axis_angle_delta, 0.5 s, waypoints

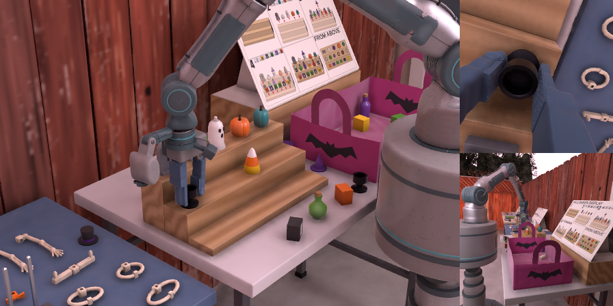R 473 398 98, 0 0 -100, 9 100 0, 33. Base. Camera -425 1415 861, 54 -72 -43, -80 -60 -1

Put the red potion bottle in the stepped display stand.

position: 0.0 0.0 -0.3; rotation: 0.69 -0.71 -0.16 0.1; gripper: 4.8
base: 0.0 0.1 0.0
